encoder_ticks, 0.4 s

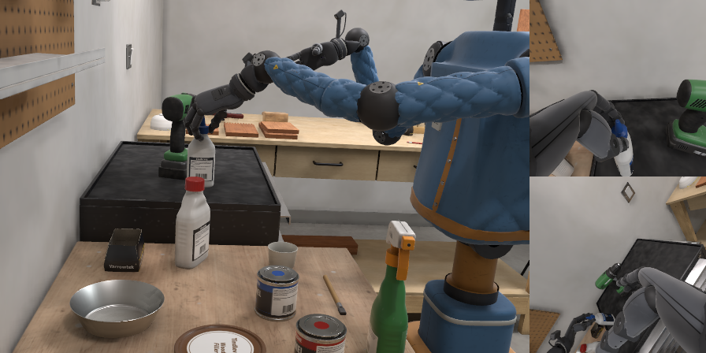R joints 12 41 39 136 72 -90 105, 420 -368 410, 56 81 -18, 70 -58 -43, 96, tips 17 -13 122, 29 106 124, 6 107 125, -18 107 121. L joints 77 -6 -64 54 32 -64 86, 678 -112 250, 16 -50 -85, -95 -31 0, 21, tips 17 -27 123, 25 -64 125, 6 -64 125, -14 -57 121. Torso joints 468. Camera 689 1230 479, -12 -96 -25, -99 11 7
2186,2517,2497,3594,2863,1029,3241,96,17,-13,122,29,106,124,6,107,125,-18,107,121,2920,1978,1321,2660,2410,1322,3027,21,17,-27,123,25,-64,125,6,-64,125,-14,-57,121,468

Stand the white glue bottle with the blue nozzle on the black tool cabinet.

2189,2519,2497,3593,2865,1027,3243,96,17,-13,122,29,106,124,6,107,125,-18,107,121,2929,1981,1281,2648,2429,1348,3049,6,22,-58,111,23,-43,118,6,-54,121,-13,-58,121,466
